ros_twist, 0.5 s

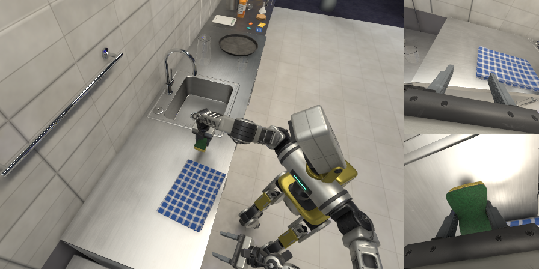R 316 -468 79, -1 0 -100, -64 77 0, 52. L 507 39 145, 56 -72 -41, -78 -63 4, 70. Camera 699 195 1096, -31 -54 -78, -89 46 3

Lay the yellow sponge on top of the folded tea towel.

right_twist: {linear: {x: 0.169, y: 0.170, z: -0.008}, angular: {x: 0.00, y: 0.01, z: -0.06}}
right_gripper: {position: 0.049}
left_twist: {linear: {x: 0.000, y: 0.000, z: 0.000}, angular: {x: 0.00, y: 0.00, z: 0.00}}
left_gripper: {position: 0.070}
